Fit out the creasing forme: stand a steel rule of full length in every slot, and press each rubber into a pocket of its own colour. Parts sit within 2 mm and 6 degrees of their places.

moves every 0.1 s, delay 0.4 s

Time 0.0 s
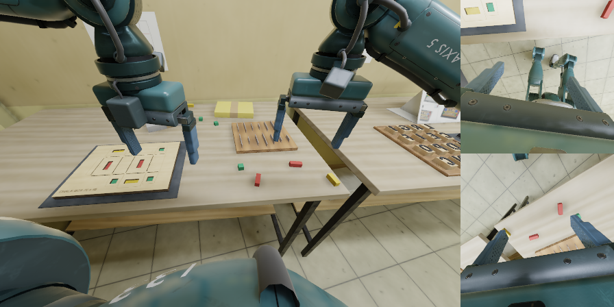C541 R536550318500600501402500522110e596527285 L465549305500600500598500478110e393490282 E512541

hold
L496499499500498501500
L489498498501495502500
L479495496503491504500
L468491494504486506500
L456488491506479507500
L446485488508474508500
L440485487510471508500
L440487488511471507500e470531466
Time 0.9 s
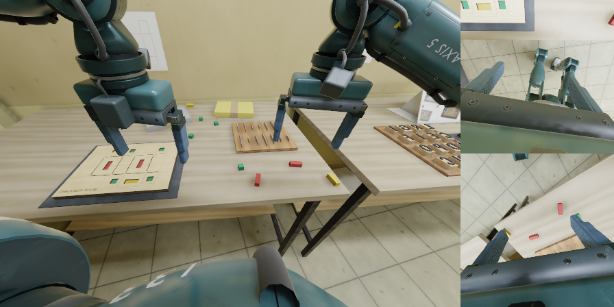C541 R536550318500600500402500522110e596527285 L458548304496600503599504488110e390490279 E512541

L447489489510474505500e476528467
L458490491509478503500e483523471
L466492493508481500500e487522477
L471495495508483498500e489520474
L473497496508484497500e492517471
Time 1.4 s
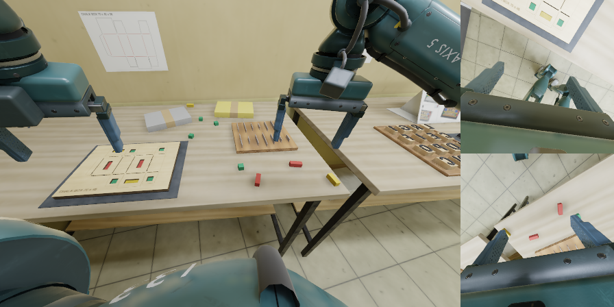C541 R536549318500600500402500522110e596527285 L430541298481597514592513537110e375502263 E512541

L477500496508487495500e493521472
L481503498507490492500e493525474
L485510501505495489500e494528473
L490516505504501486500e499523466
L496524510504508483500e504517454
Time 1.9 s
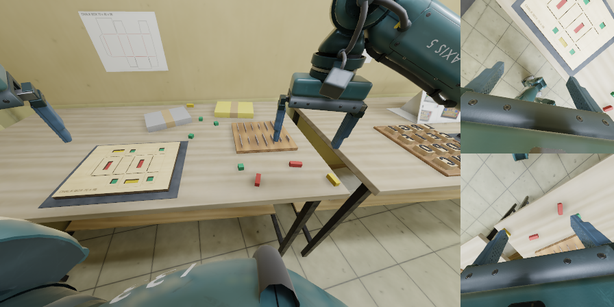C541 R536550318500600500402500522110e596527285 L413538295478595521575502566110e367515249 E512541

L500531515504515481500e507515457
L504538521504523482500e504518474
L505542528505528484500
L508542534505530490500
L511540538505531496500
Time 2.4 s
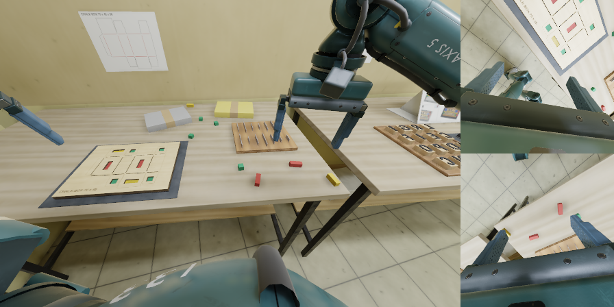C541 R536550318500600501402500522110e596527285 L408546298504596529574478564110e365527231 E512541

L516536541500527506500
L521532542493521517500
L524523535489514523500
L523512526488506523500
L517503516491500519500
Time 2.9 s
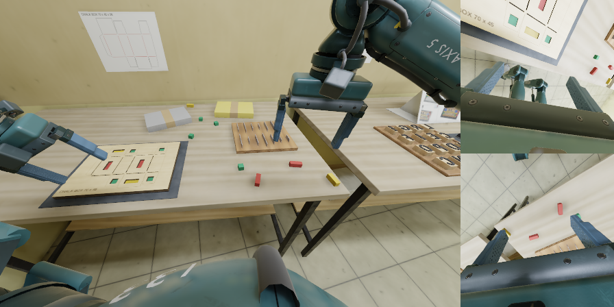C541 R536550318500600501402500522110e596527285 L412568315537590524589459518110e365535231 E512541

L511500509494499514500
L506499504497499508500
hold
hold
hold
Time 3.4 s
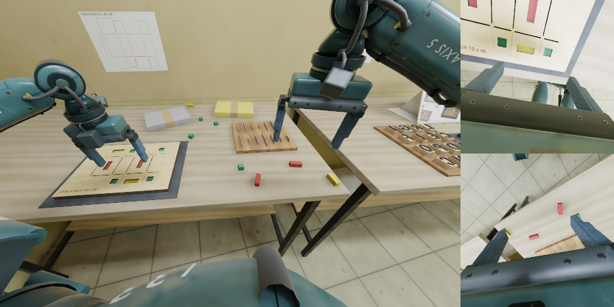C541 R536550318501600501402500522110e596527285 L422575329505600502600495507110e368540274 E512541

E490499
E466495
E432491
E401486
E379484
E373483
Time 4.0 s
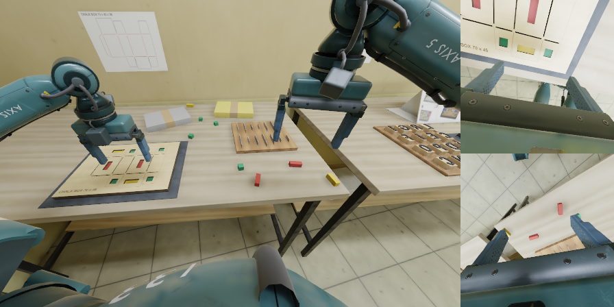C541 R536550318500600501402500521110e595527286 L422575329500600501600500509110e370542279 E512541

E384484
E412488
E448493
hold
hold
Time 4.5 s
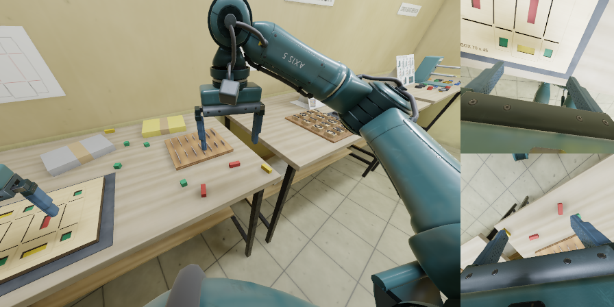C537 R489551326500600501404500473110e557528326 L384577282500600501584500555110e361543214 E483537

hold
hold
hold
hold
B500500501
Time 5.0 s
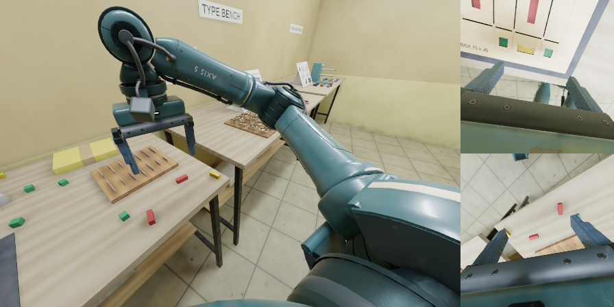C534 R460552319500600501417500445110e525529339 L373578245500600501563500577110e372544173 E466535

B502502507
B505506518
L499501500 B508510530
B510514541
B512517550
B514520559
B515523566
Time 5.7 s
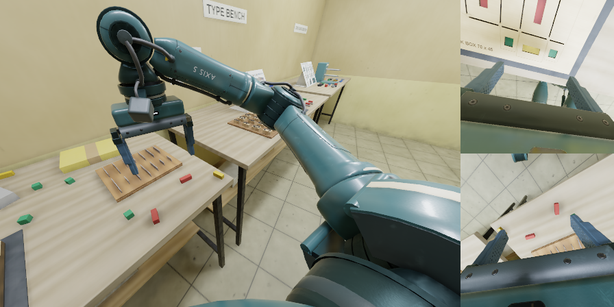C534 R459552319500600501417500445110e524529339 L373577245499600501563500578110e372544173 E466535

B517525572
B518526576
B518527578
B518528580
B518527579
